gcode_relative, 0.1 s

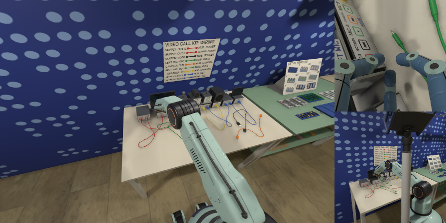R 663 -62 65, 18 -70 -69, -18 67 -72, 20, tips 0 -18 147, 15 9 147, -16 9 147. Base. Head -14 44. Camera 52 190 731, 70 -17 -69, -24 -97 0

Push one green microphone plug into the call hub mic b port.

G91 G1 X-0.8 Y-5.4 Z-3.0 A0.0 B0.0 C0.0 S20.2
